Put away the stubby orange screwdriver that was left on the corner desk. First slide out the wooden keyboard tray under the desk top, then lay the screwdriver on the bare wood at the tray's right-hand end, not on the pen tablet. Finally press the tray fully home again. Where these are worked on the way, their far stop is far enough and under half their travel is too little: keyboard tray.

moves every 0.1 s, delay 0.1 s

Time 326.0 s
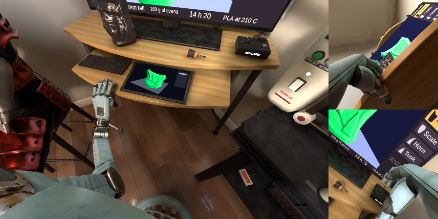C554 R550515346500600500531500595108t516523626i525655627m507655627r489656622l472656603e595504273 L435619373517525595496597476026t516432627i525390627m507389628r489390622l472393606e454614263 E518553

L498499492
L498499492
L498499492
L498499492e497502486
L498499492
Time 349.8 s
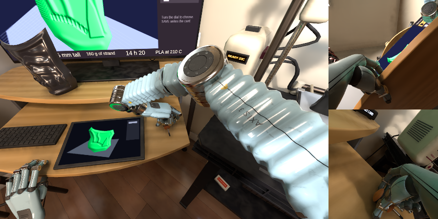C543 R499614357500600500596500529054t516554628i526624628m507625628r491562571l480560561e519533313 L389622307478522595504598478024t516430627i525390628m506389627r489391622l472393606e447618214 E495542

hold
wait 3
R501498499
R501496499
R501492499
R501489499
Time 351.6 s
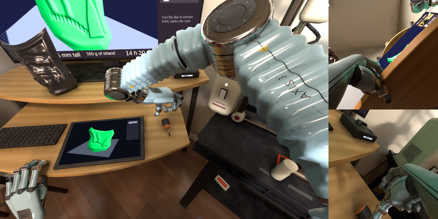C543 R499592356501600503586497551068t516547628i525631628m507631628r491563571l479561563e528514312 L389622307478522595504598478024t516430627i525390628m506389627r489391622l472393606e447618214 E495542

R500475497501481498500m500502500
R500475496501481499500t500497500i500504500m500504500
R501476497502482499500m500503500
R501477497502483498500t500497499i500504499m500504499
R501478497502483498500
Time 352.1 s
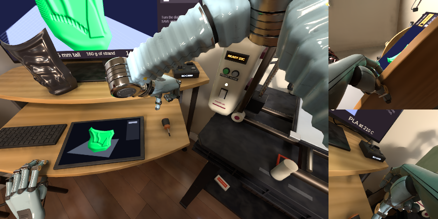C543 R499578355503600507562492578078t516542628i526636628m507637628r491563571l479561563e539500309 L389622307478522595504598478024t516430627i525390628m506389627r489391622l472393606e447618214 E495542

R502479497501484499500t500496500i500503500m500503500
R503481497501485499500
R503482497502486499500i500502500m500502500
R502484497501487499500
R502486497501489499500t500498499i500502500m500502500
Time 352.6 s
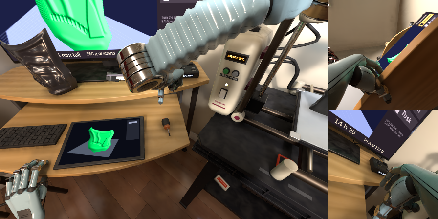C543 R500567354503599512535488593086t516538628i526640628m507640627r491563571l479561563e551492303 L389622307478522595504598478024t516430627i525390628m506389627r489391622l472393606e447618214 E495542

R502489498501491500500i500501500
R502491498501493500500i500501500
R502493498500495500500
R501495499500497500500
hold
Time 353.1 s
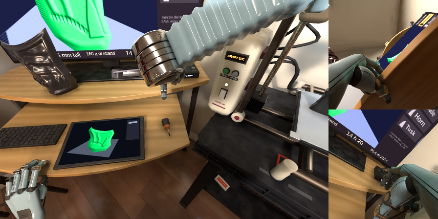C543 R500562353502599513519486597089t516536627i526642628m507642627r491563571l479561563e560489300 L389622307478522595504598478024t516430627i525390628m506389627r489391622l472393606e447618214 E495542

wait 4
L501499500
L501499502
L501499504
L500499505
L500499507
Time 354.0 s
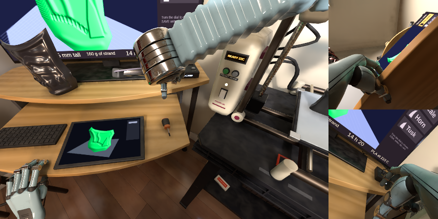C543 R500561353502599514518486597089t516536627i526642628m507642627r491563571l479561563e560489300 L389622308478522595504598478024t516431627i525390628m506390627r489391622l472393606e447618214 E495542

L500499508
L500499509
R501500500 L500499509
L500499508
L500499508
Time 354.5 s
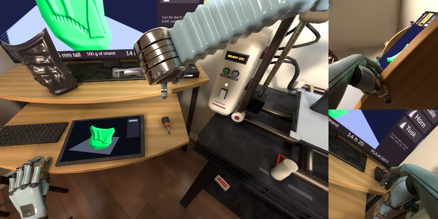C543 R500561353502599514518486597089t516536627i526642628m507642627r491563571l479561563e560489300 L388622310479522595504598479024t516431627i525390628m506390627r489391622l472393606e446619216 E495542

L500499507
L500499508e504501504
L500499508
L500499508i499511498m500507500r500503499
L500499508
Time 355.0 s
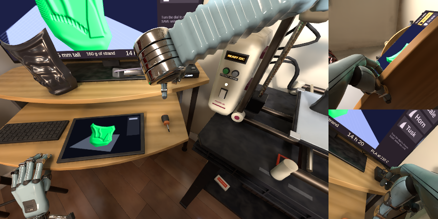C543 R500561353502599514518486597089t516536627i526642628m507642627r491563571l479561563e560489300 L388622313478522595504598479024t516431627i525390628m506390627r489391622l472393606e446619219 E495542

L500499509
L499499509
L499499508
L500499507
L500499508
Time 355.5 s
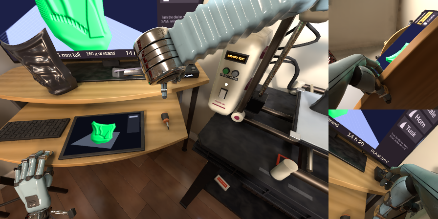C543 R500561353502599514518486597089t516536627i526642628m507642627r491563571l479561563e560489300 L388622316478522595504598479024t516431627i525390627m506390628r489391622l472394606e445619222 E495542

L500498509
L500498509
L500498508
L500498507
L500498508
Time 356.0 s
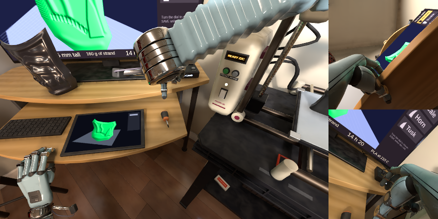C543 R500561353502599514518486597089t516536627i526642628m507642627r491563571l479561563e560489300 L387621320478522595504598478024t516431627i525390627m506390628r489391622l472394606e445619224 E495542

L500498508
L500498508
L500498508
L500499508
L500499508
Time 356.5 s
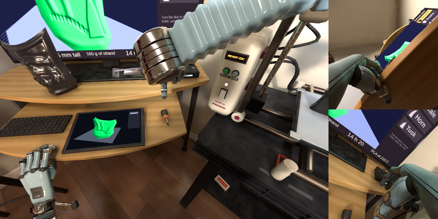C543 R500561353502599514518486597089t516536627i526642628m507642627r491563571l479561563e560489300 L387621322478522595504598479024t516431627i525390627m506390628r489391622l472394606e444619227 E495542

L501499509
L501499509
L500499508
L500499508
L500499508
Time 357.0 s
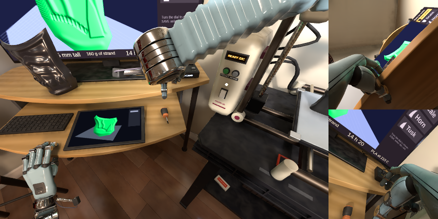C543 R500561353502599514518486597089t516536627i526642628m507642627r491563571l479561563e560489300 L387622326478522595504598479024t516431627i525390627m506390628r489391622l472394606e443619229 E495542

L500499508
L500499508
L500499508
L500499508
L500499509
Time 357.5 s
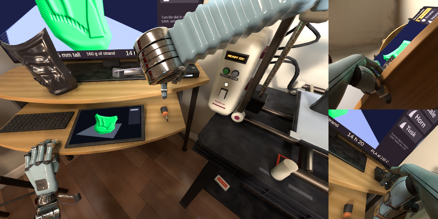C543 R500561353502599514518486597089t516536627i526642628m507642627r491563571l479561563e560489300 L387622329478522595504598479024t516431627i525390627m506390628r489391622l472394606e442619232 E495542

L500499509
L500499508
L500499508
L500499508
L500499509
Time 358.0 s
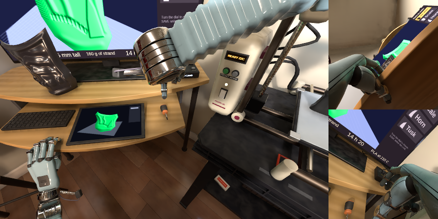C543 R500561353502599514518486597089t516536627i526642628m507642627r491563571l479561563e560489300 L386622332478522595504598479024t516431627i525390627m506390628r489391622l472394606e441618234 E495542

L500499509
L500499508
L500499508
L500499509
L500499509
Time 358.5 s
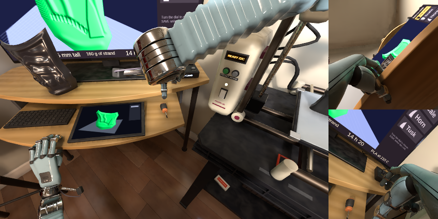C543 R500561353502599514518486597089t516536627i526642628m507642627r491563571l479561563e560489300 L386622335478522595504598479024t516431627i525390627m506390628r489391622l472394606e441618237 E495542

L500499509
L500499508
L500499508
L500499508
L500499509
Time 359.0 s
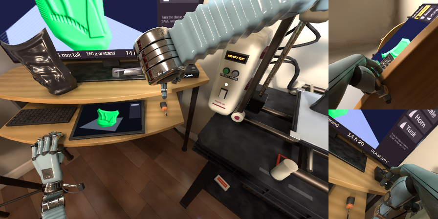C543 R500561353502599514518486597089t516536627i526642628m507642627r491563571l479561563e560489300 L386622338478522595504598479024t516431627i525390627m506390628r489391622l472394606e439617240 E495542

L500499509
L500499509e502499506
L500499508
L500499509
L499499509
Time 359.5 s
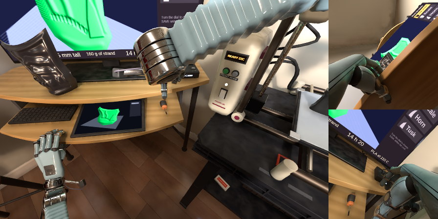C543 R500561353502599514518486597089t516536627i526642628m507642627r491563571l479561563e560489300 L386622341478522595504598479024t516431627i525390627m506390628r489391622l472394606e439617243 E495542

L499499508
L499499508
L499499508
L499499508
L499499508
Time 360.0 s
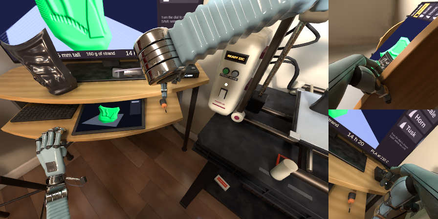C543 R500561353502599514518486597089t516536627i526642628m507642627r491563571l479561563e560489300 L385622344478522595504598479024t516431627i525390627m506390628r489391622l472394606e438616246 E495542

L499499508
L499499508
L499499509
L499499509
L499499509
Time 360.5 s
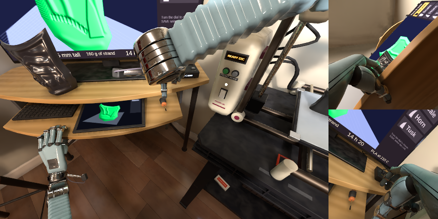C543 R500561353502599514518486597089t516536627i526642628m507642627r491563571l479561563e560489300 L385622347478522595504598479024t516431627i525390627m506390628r489391622l472394606e436615249 E495542

L500499508
L500499508
L499499509
L499499509
L499499509
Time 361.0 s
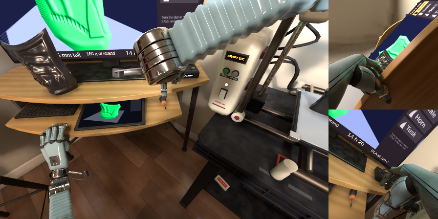C543 R500561353502599514518486597089t516536627i526642628m507642627r491563571l479561563e560489300 L385622351478522595504598479024t516431627i525390627m506390628r489391622l472394606e435613252 E495542

L500499508
L500499508
L500499509
L500499509
L499499509
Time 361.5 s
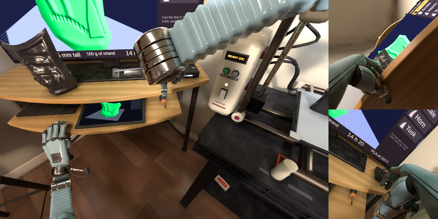C543 R500561353502599514518486597089t516536627i526642628m507642627r491563571l479561563e560489300 L385622354478522595504598479024t516431627i525390627m506390628r489391622l472394606e433612255 E495542

L499499508
L499499508
L499499509
L499499509
L499499509
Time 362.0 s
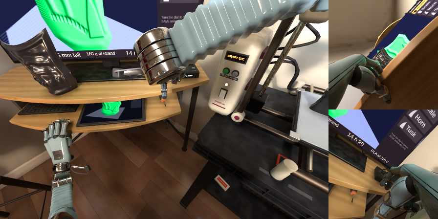C543 R500561353502599514518486597089t516536627i526642628m507642627r491563571l479561563e560489300 L384622357478522595504598479024t516431627i525390627m506390628r489391622l472394606e432610258 E495542

L500499508e503498506
L500499509
L500499509
L499499510t501487496m499507498r500502500
L499499510
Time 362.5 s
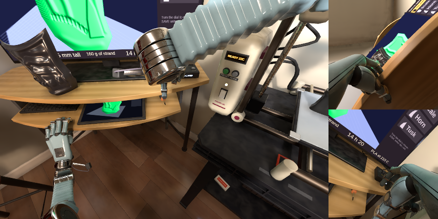C543 R500561353502599514518486597089t516536627i526642628m507642627r491563571l479561563e560489300 L384622360478522595504598479024t516431627i525390627m506390628r489391622l472394606e430608262 E495542

L499499509
L499499509
L499499509
L499499509
L499499509
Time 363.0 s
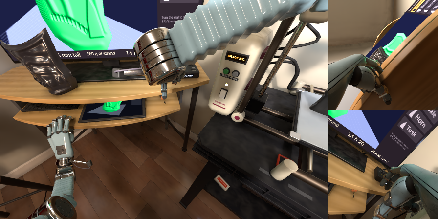C543 R500561353502599513518486597089t516536627i526642628m507642627r491563571l479561563e560489300 L384622362478521595504598479026t516433626i525390627m505390627r489391622l472393606e427605266 E495542

L499499510
L499499510
L499499510
L499499510
L499499510
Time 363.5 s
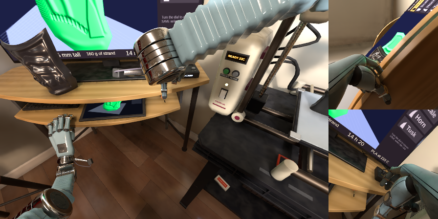C543 R500561353502599513518486597089t516536627i526642628m507642627r491563571l479561563e561489300 L384622365478521595504598479026t516433626i525390627m505390627r489391622l472393606e424602269 E495542

L499499510
L498498511
L499497510e494491508
L499497509
hold
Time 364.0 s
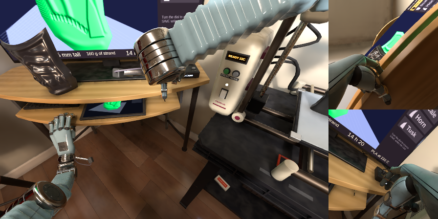C543 R500561353502599513518486597089t516536627i526642628m507642627r491563571l479561563e561489299 L384622366478522595504598479027t516433626i525391627m505390627r489391622l472394606e420598272 E495542

L501499498499500500500e507507495
R502498497 Le511510493
L501499500
hold
R502498494 L501498500
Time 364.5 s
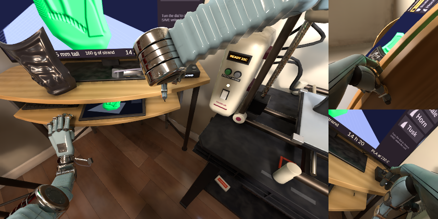C544 R500562351502599513518487597089t516536627i526642628m507642627r491563571l479561563e561488296 L384622363478520595504598480026t516433626i525390627m505390627r489391622l472394606e422600267 E495542

L502497499
L503495495500500500500
hold
L503495498
hold
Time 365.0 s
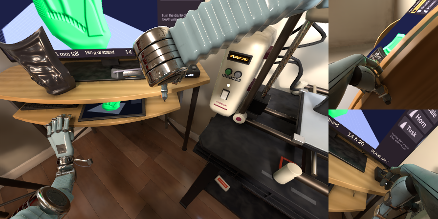C544 R501561350502599513518487597089t516536627i526642628m507642627r491563571l479561563e561488295 L384622361478519596503598482025t516433626i525391628m505390627r489391622l472394606e424601266 E495542

L503494498t501490498i499507498m501504499
L503493497t500497500i500502500m500501500r500501500
Lt500501500i500499500m500499500r500499500l500499500
L503494498499500500500t500503500i500496500m499496500r500496500l500496500
Lt500503500i500493500m500494500r500493500l500493500
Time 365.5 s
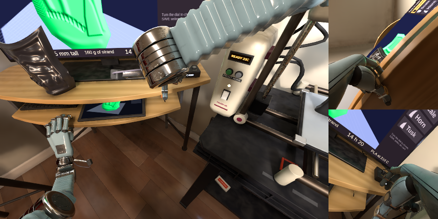C544 R501561349502599514518486597089t516536627i526642628m507642627r491563571l479561563e561487294 L384621360478519596503598481028t515435627i525391628m506390627r489391622l472393606e426603263 E495542

Lt501516501i500482500m500483500r500482500l501480500
Lt502521501i500481500m501482500r500480500l500475500
Lt502521500m501486500r500485500
Lt501509500
L499505505497499499500t500499500
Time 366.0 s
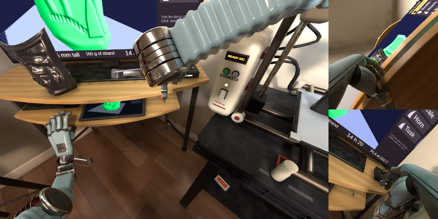C543 R500560351502599514518486597089t516536627i526642628m507642627r491563571l479561563e560488299 L384620364478518596503598482071t517457628i525369628m506370628r489369622l472366607e424602269 E495542

L498507506t499495500e490491506
hold
R501498498 L500499499
Lt500499500
hold
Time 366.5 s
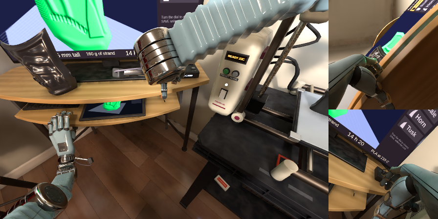C543 R500561353502599513518486597089t516536627i526642628m507642627r491563571l479561563e560489299 L384621365478521595504598479071t516455628i525368628m506368628r489367623l472365606e421599271 E495542

L500501499498501499500
R500500499 L500501496497501499500e526521484
L501499489
L501499484
L502500480500499500500
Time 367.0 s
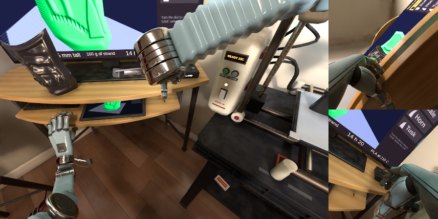C543 R500561353502599513518486597089t516536627i526642628m507642627r491563571l479561563e560489300 L384622364479524595505597476070t516455628i525368628m506368628r489367623l472365606e429606266 E495542

L503499477
L503499474
L502500473t500502500i500498500m500498500r500498500l500498500
L502500473
L502499474t500503500i500497500m500496500r500497500l501497500
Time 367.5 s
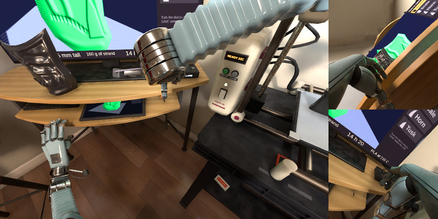C543 R500561353502599513518486597089t516536627i526642628m507642627r491563571l479561563e560489300 L385622351478525594505597476071t516455628i525368628m506368628r489367623l472364606e439614254 E495542

L502499475
L502500477t500502500i500497500m500497500r500497500l500497500
L502500480
L502499483t500501500
L501500487t500501500
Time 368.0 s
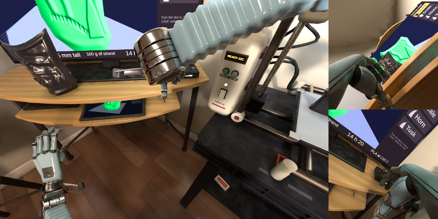C543 R500561353502599513518486597089t516536627i526642628m507642627r491563571l479561563e560489300 L386622338478524594505597476079t516458628i525363628m506363628r489363623l472359606e445617244 E495542

L500500492
hold
hold
Li500501500m500501500r500501500l500501500
L500500502t500499500m500500499r500502500l500502500
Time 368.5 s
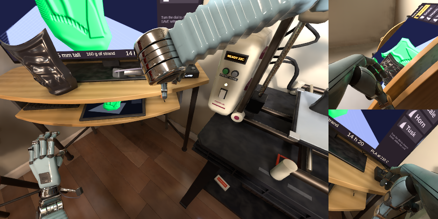C543 R500561353502599514518486597089t516536627i526642628m507642627r491563571l479561563e560489300 L386622334478524595505597476080t516459628i525363628m506363628r489363623l472359606e446618242 E495542

L500500503500501500500t500496500i499503500m500502499r500505500l500506500
L500500506i500504500m500505500r500505500
L499500508500501500500t500491500i500510500m500511500r500510500l500509500
L498500511500501500500t500488500i500511500m500512500r500512500l500511500
L498500512499501499500t500488500i500512500m500512500r500512500l500512500
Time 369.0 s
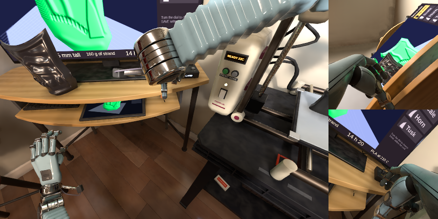C543 R500561353502599514518486597089t516536627i526642628m507642627r491563571l479561563e560489300 L386622337480524595504597477064t516452628i525371628m506372627r489372622l472369606e445617244 E495542

L499500513499502499500t500488499i500512500m500512500r500512500l500512500
L499500514t500488499i500512500m500512500r500512500l500512500
L499500515500502500500t500489499i500512500m500512500r500512500l500512500
L499501515499502500500t500495500i500505500m500505500r500505500l500505500
L499500515t500496500i500505500m500505500r500505500l500505500
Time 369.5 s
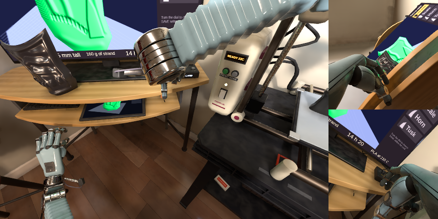C543 R500561353502599514518486597089t516536627i526642628m507642627r491563571l479561563e560489300 L385622345483525595504597476027t516434627i525391628m506391627r489391623l472389606e440615249 E495542

L500501513499501500500t500494501i500505500m500505500r500505500l500505500
L499500511t500494499r500505500
L499500509500502499500t500496499i500505500m500505500r500505500l500505500
L500500506t500498499i500505500m500505500r500504500
L500500504
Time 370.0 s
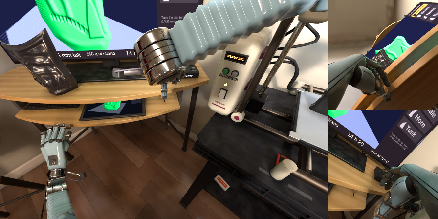C543 R500561353502599514518486597089t516536627i526642628m507642627r491563571l479561563e560489300 L385623352486525596504597475011t516425627i525397628m506398627r489398623l472396606e435613255 E495542

Lt500500499
Lt500498500m500499500
Lt500495499i500503499m500501500
Lt500497500i500501499m500501500
Lt500497499i499503499m500502500
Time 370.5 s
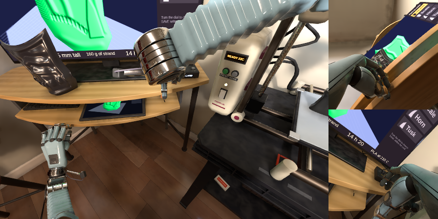C543 R500561353502599514518486597089t516536627i526642628m507642627r491563571l479561563e560489300 L385623352486525596504597475005t516422626i525402627m506400627r489400623l472397606e435612256 E495542

L500500502t500501500i500499500m500499500
L500500503t500498499i500501500m500501500
L500499504t500496499i500502500
L500499504
L500499504
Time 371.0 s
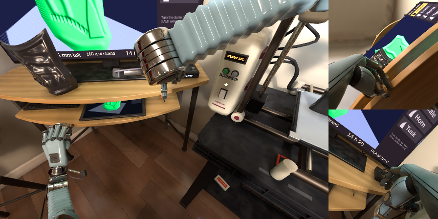C543 R500561353502599514518486597089t516536627i526642628m507642627r491563571l479561563e560489300 L385623354486525596505597475000t516419625i525404627m506402627r489400623l472397606e434612257 E495542

L500500503t500503501i500497500m500499500
L499500502i500497501
L499499503i501496501
L499499505i501496502
L500499506i501495502
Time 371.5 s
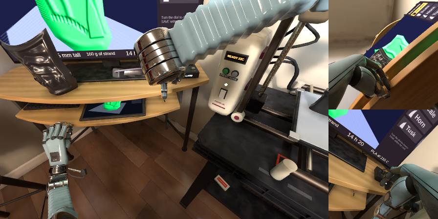C543 R500561353502599514518486597089t516536627i526642628m507642627r491563571l479561563e560489300 L385623355486525596505597475002t516421626i525404626m506401627r489400623l472397606e433611258 E495542

L500499506
R500500500 L500499505i501495502
L500499504i501494502
L500499504
L501499506
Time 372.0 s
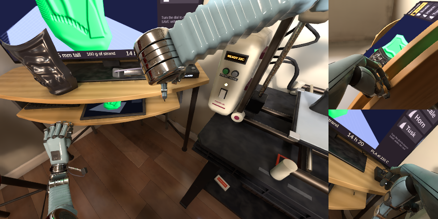C543 R500561353502599514518486597089t516536627i526642628m507642627r491563571l479561563e560489300 L385623356486525596504597475003t516421626i525403626m506401627r489400623l472397606e431610260 E495542

L501499507i501493502
L500500500i501492503
L501500500
Li500493503
hold
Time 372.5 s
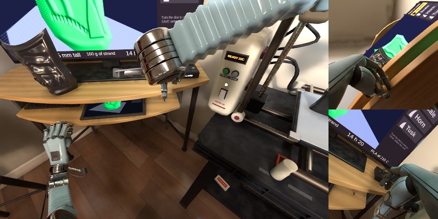C543 R500561353502599514518486597089t516536627i526642628m507642627r491563571l479561563e560489300 L385623356486525596505597475004t516421626i525401627m506401627r489400623l472397606e432610259 E495542

L500499502i501494503
hold
hold
L501498501
L501498499
L501498495
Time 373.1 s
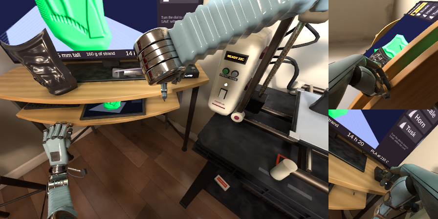C543 R500561353502599514518486597089t516536627i526642628m507642627r491563571l479561563e560489300 L385623355486526596505597475005t516421626i525400628m506401627r489400623l472397606e432610259 E495542

L502499491m500499500r500499500
L502501486i500501499
L501501481t500503501i499500498m500495500r500495500l500495500
L501499479t500508502i499497498m500492500r500492500l500492500
L501499478t500505500i500499499m500496500r500496500l500496500
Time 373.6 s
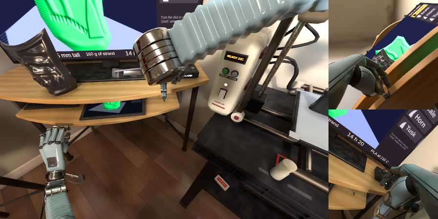C543 R500561353502599513518486597089t516536627i526642628m507642627r491563571l479561563e560489300 L385623348486526596505597474010t516423626i525396628m506398627r489397623l472394607e436613254 E495542

L502500478t500509502i500489499m500488500r500488500l500488500
L502500478i500499499m500498500r500498500l500498500
L502499479t500511500i500489500m500488500r500489500l501489499
L502499480t500505499i500501500m500501500r500501500l501501499
L503499481t500510499i500489500m500489500r500489500l500490499
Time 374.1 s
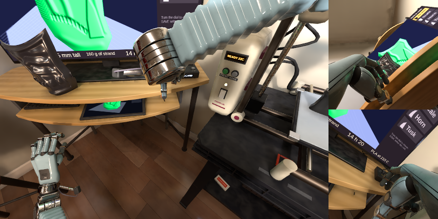C543 R500561353502599513518486597089t516536627i526642628m507642627r491563571l479561563e560489300 L386623336486526596505597474033t516435628i525386628m506385627r489385623l472382606e442617244 E495542

L502499482t500504499i500501500m500498500r500501500l500501500
L502499484t500507499i500490500m500490500r500490499l500490500
L502499487
L501499491t500516500i500481500m500483500r500483500l500481500
L500500494i500485500m500486500r500486500
